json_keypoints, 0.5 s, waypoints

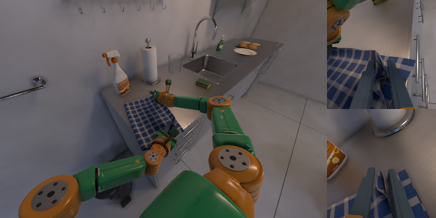R 572 -385 946, 88 -21 -42, -44 -71 -55, 21. L 312 -299 946, 39 -84 -38, -91 -28 -32, 20. Head -42 45. Camera 114 -58 1369, 52 -47 -71, -67 -74 0
{"right": {"points": [466.7, -359.5, 997.2, 581.4, -370.1, 957.6, 563.3, -399.4, 934.7]}, "left": {"points": [264.5, -199.0, 991.6, 293.8, -305.0, 939.8, 329.8, -293.8, 952.4]}, "head": [-0.735, 0.785]}

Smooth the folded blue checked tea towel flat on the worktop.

{"right": {"points": [465.5, -367.9, 997.2, 580.4, -378.8, 958.3, 561.9, -408.7, 934.9]}, "left": {"points": [258.2, -198.0, 989.8, 284.5, -305.3, 938.4, 322.6, -294.2, 951.8]}, "head": [-0.732, 0.784]}
